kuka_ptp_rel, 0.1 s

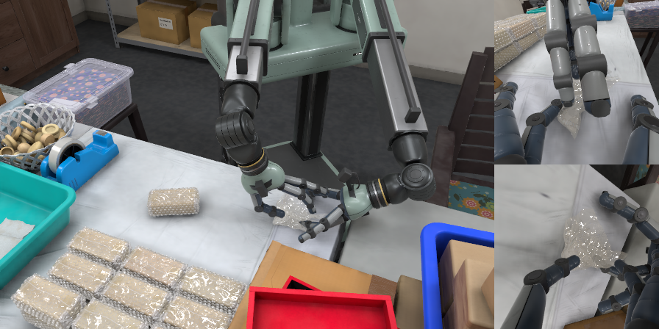R joints 28 82 106 24 -84 -97, 549 -325 26, 16 37 -91, 37 84 41, 71, tips 0 -4 143, 12 103 128, -12 66 146. L joints -22 74 272 63 -85 -25, 571 -281 22, -38 -81 -45, -86 49 -15, 120, tips 0 88 138, 12 -90 139, -12 -9 146. Torso joints 554. Camera 1093 -623 692, -71 28 -65, 37 93 -1

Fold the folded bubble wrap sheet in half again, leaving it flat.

R: PTP_REL {A1 -0.06, A2 0.34, A3 -0.6, A4 -0.24, A5 -0.24, A6 0.21}
R: GRIP(73.4)
L: GRIP(121.0)
